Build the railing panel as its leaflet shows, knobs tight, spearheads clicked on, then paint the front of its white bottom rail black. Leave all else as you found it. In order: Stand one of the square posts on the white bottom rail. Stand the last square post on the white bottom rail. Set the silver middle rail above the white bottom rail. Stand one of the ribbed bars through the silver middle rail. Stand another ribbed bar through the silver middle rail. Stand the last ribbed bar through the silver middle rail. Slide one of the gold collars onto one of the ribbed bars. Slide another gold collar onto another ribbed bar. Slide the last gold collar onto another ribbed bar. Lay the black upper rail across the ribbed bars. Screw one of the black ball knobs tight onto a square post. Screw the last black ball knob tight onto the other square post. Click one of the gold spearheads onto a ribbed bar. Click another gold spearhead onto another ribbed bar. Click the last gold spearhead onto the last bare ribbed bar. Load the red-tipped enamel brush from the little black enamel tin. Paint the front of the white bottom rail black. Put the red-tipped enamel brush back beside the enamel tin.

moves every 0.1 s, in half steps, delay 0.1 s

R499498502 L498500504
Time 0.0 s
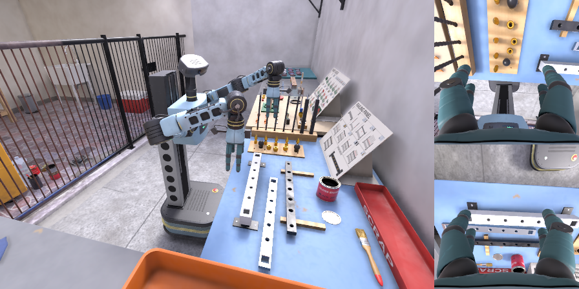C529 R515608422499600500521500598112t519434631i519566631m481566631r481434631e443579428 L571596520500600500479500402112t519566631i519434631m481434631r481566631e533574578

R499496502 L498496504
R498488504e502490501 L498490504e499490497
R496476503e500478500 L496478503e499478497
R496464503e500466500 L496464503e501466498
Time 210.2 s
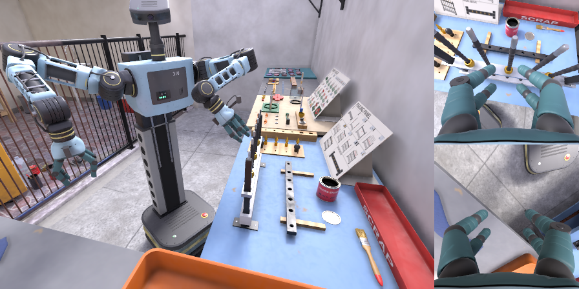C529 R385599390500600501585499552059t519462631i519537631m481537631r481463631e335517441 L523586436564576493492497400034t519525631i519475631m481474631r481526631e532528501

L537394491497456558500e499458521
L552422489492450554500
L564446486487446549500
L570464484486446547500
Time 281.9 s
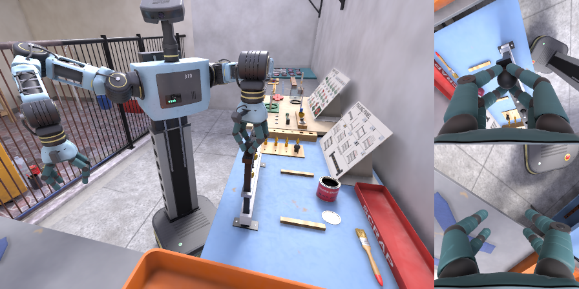C529 R383599384500600501593500536059t519462631i519537631m481537631r481463631e343516443 L522574385500600500422500563004t522506628i519486630m481495627r481510630e539533459

Lt496503501i500504498m500496502r500495498
Lt496504501i500503499m500494502r500496498
L501498503500510500500t497504501i500502499m500493503r500497499
L501500503498548499500i500501500m500493503r500498499
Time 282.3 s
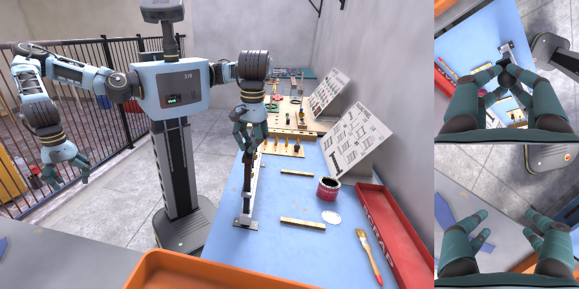C529 R383599384500600501593499536059t519462631i519537631m481537631r481463631e343516443 L522574385500600500425499566006t522507629i519485631m481495628r481512631e538533459

L501500503498594499500t497504502m500493503r500498499
L501500503500630500500i500501500m500492503r500498499
L501502503500640500500
L501504503500608500500i500501499
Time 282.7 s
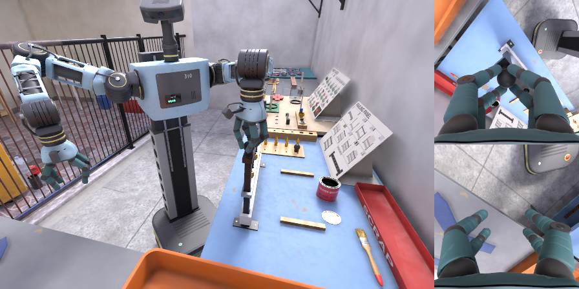C529 R383599384500600501593499536059t519462631i519537631m481537631r481463631e343516443 L522573385500600500446500584008t520509630i519484631m481494628r481513631e538533459

L501504503500566500500r500499500
Lt499502500
L501504503
hold
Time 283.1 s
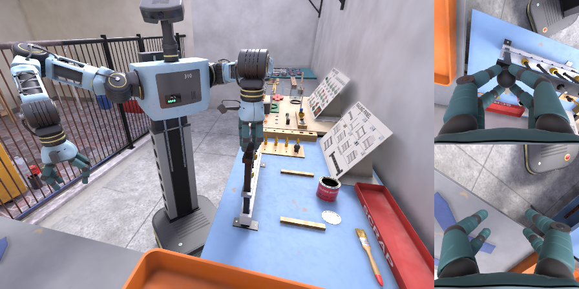C529 R383600384500600501593499536059t519462631i519537631m481537631r481463631e343516443 L522573385500600500498500600010t519510630i519484631m481490629r481513631e538533459

Lt499499499i500504499m500499500r500495498
Lt500497499i500505499m500501500
Lt500499500i500502500r500499500
Lt500501500i500498500m500499500r500502500
Lt500504500i500496500m500496500r500505500
Lt500506500i500494500m500494501r500506500
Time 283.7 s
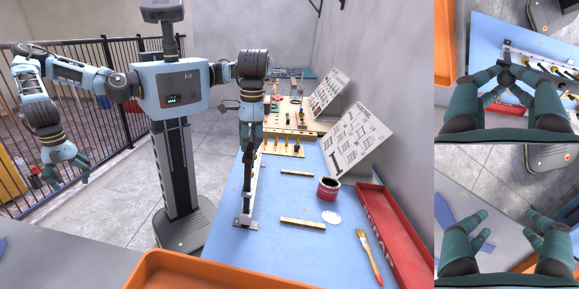C529 R383599384500600501593499536059t519462631i519537631m481537631r481463631e343516443 L522573385500600500500500600012t519513630i519484631m481491629r481513631e538533459

Lt499510501i500491500m500488502r500511500
Lt499509501i500495500m500486502r500507500
Lt499505501i500499500m500489502
L500498504500492500500t500501500m500496501
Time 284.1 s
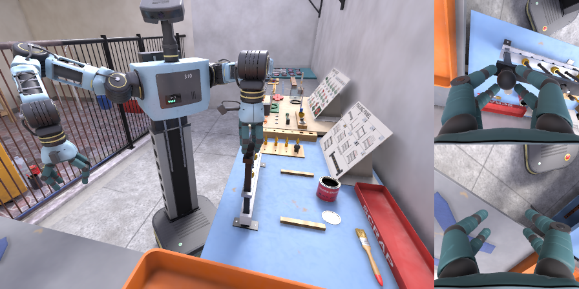C529 R383600384500600501593499536059t519462631i519537631m481537631r481463631e343516443 L522574385500600500500500600030t519523631i519477631m481479630r481522631e538533459

L500498504500454500500t500499500
L501498503500410500500m500502500
L501500503500376500500
L501500503500358500500m500501500
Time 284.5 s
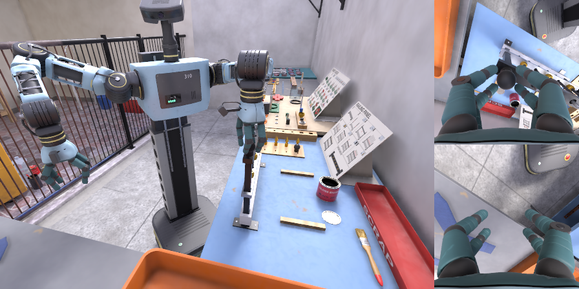C529 R383599384500600501593499536059t519462631i519537631m481537631r481463631e343516443 L522574385500600500474500596028t518522631i519478631m481477631r481522631e538533459

L500500504500352500500
L500498504500356500500
L500498504500394500500
L501498503500438500500
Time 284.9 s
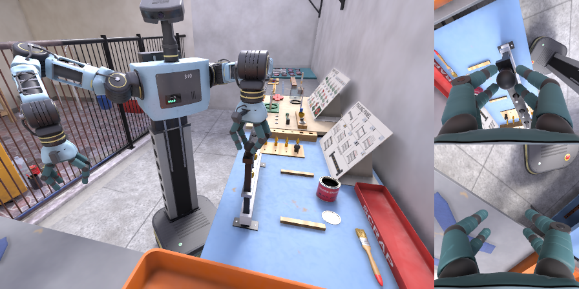C529 R383599384500600501593499536059t519462631i519537631m481537631r481463631e343516443 L522574385500600500414500551028t518522631i519478631m481478631r481522631e538533459

hold
hold
hold
hold
